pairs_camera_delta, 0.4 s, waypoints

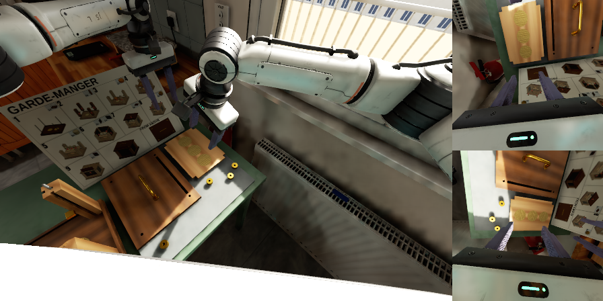R -68 -48 493, -23 37 90, -65 -75 14, 78. L -210 -172 583, 2 62 78, -73 54 -42, 61. Base. Head 6 53. Camera 544, 0 -61 -80

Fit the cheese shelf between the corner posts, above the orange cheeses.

R: position x=+0 y=+65 z=+82 rotation rx=+0.1 ry=+0.0 rz=+0.0 grip=-5 | L: position x=+0 y=+65 z=+80 rotation rx=+0.2 ry=+0.0 rz=-0.1 | base forward=+0 left=+0 turn_left=+0.0 | head pan=-0.1 tilt=+0.0
